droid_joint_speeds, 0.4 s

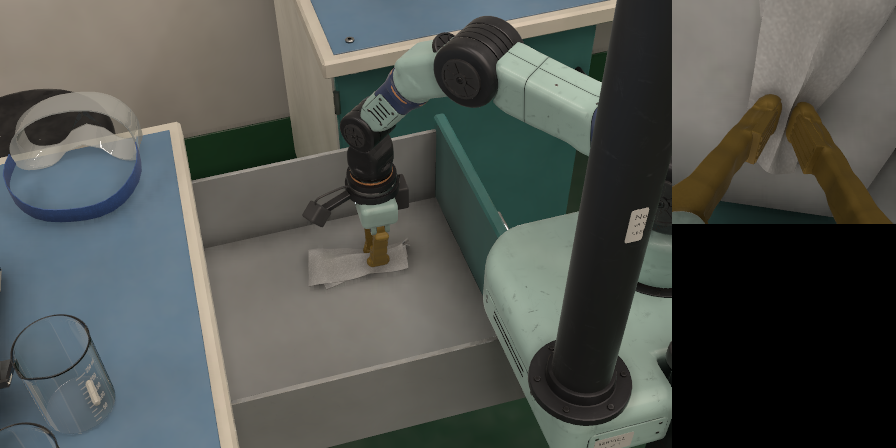R joints -39 70 73 0 38 -50, 340 227 19, 0 0 -100, 100 -3 0, 7. Torso joints 580. Camera -449 408 889, 70 -11 -71, -23 -97 -7

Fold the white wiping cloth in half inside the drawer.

[0.00, -0.08, 0.06, 0.00, 0.02, 0.00, 0.98, 0.000]
